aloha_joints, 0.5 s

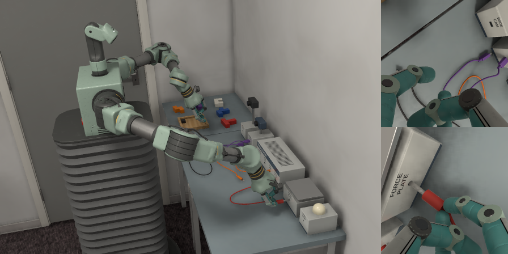R joints 90 57 -119 82 -116 45 27, 607 -440 48, 44 -2 -90, -90 3 -44, 15, tips 0 28 100, 9 3 145, -8 2 145. L joints 92 44 -106 131 -155 92 63, 480 175 138, 47 -2 -88, 88 -5 47, 31, tips 0 -29 103, 18 -10 146, -19 -10 146. Torso joints 385. Base. Camera 123 -1620 1033, 14 88 -46, 98 -19 -7
[1.603, 0.770, -1.847, 2.284, -2.705, 1.611, 1.103, 0.22, 0.000, -0.029, 0.103, 0.018, -0.010, 0.146, -0.019, -0.010, 0.146, 1.566, 0.992, -2.073, 1.433, -2.029, 0.783, 0.470, 0.10, 0.000, 0.028, 0.100, 0.009, 0.003, 0.145, -0.008, 0.002, 0.145, 0.385, 0.000, 0.000, 0.000]

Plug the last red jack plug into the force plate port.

[1.602, 0.769, -1.847, 2.283, -2.705, 1.610, 1.102, 0.22, 0.000, -0.029, 0.103, 0.018, -0.010, 0.147, -0.019, -0.011, 0.146, 1.560, 0.964, -2.062, 1.381, -1.988, 0.785, 0.427, 0.00, 0.000, 0.028, 0.100, -0.003, 0.002, 0.140, 0.003, 0.001, 0.140, 0.385, 0.000, 0.000, 0.000]
